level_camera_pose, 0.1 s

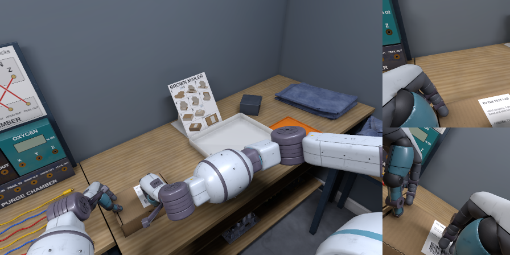R -208 715 586, -20 93 31, -51 -37 77, 10, tips 21 43 153, 30 73 155, 6 73 154. L -344 719 578, 38 88 28, 57 2 -82, 20, tips 22 -29 153, 23 -86 154, 9 -54 91. Base. Camera 808, -5 57 82, 100 9 0
R448679396480593531449463577010t500500500i500500500m500500500 L414680394538588528557502418020t500500500i500500500m500500500 B500500500

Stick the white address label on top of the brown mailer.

R450672397480593531449463577028t499487501i500507500m500507500 L414679394538588528557501418028t499508501i500493500
